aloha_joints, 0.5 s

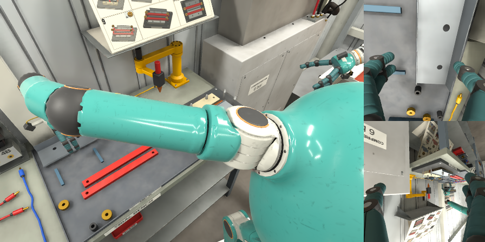R joints 13 58 27 119 110 -80 -138, 398 -284 152, 26 79 -56, -95 31 0, 126, tips 0 -75 146, 12 74 147, -12 74 147. L joints 104 99 -114 60 -58 69 -4, 421 682 72, -1 0 -100, 93 38 -1, 98, tips 0 58 146, 12 -57 147, -12 -57 147. Torso joints 414. Base. Camera -146 431 683, 64 -20 -74, -29 -96 0
[1.812, 1.734, -1.988, 1.051, -1.010, 1.202, -0.066, 0.78, 0.000, 0.058, 0.146, 0.012, -0.057, 0.147, -0.012, -0.057, 0.147, 0.231, 1.020, 0.471, 2.083, 1.925, -1.399, -2.404, 1.00, 0.000, -0.075, 0.146, 0.012, 0.074, 0.147, -0.012, 0.074, 0.147, 0.414, 0.000, 0.000, 0.000]

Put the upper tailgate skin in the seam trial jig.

[1.779, 1.636, -2.038, 0.872, -0.897, 1.207, -0.170, 0.78, 0.000, 0.058, 0.146, 0.012, -0.057, 0.147, -0.012, -0.057, 0.147, 0.233, 1.022, 0.476, 2.085, 1.928, -1.399, -2.401, 1.00, 0.000, -0.075, 0.146, 0.012, 0.074, 0.147, -0.012, 0.074, 0.147, 0.413, 0.000, 0.000, 0.000]
